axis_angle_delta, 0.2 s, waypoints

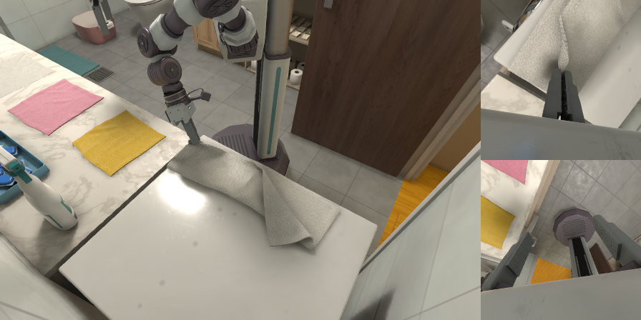R 517 47 1077, 0 0 -100, 0 -100 0, 104. L 263 514 901, -26 42 -87, 25 90 37, 3. Camera 245 1117 1540, -12 -62 -77, -98 18 0

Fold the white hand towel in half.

right position: 0.0 0.0 0.0
left position: -0.4 -1.6 -1.0; rotation: 0.11 -0.05 -0.99 3.5; gripper: 0.0
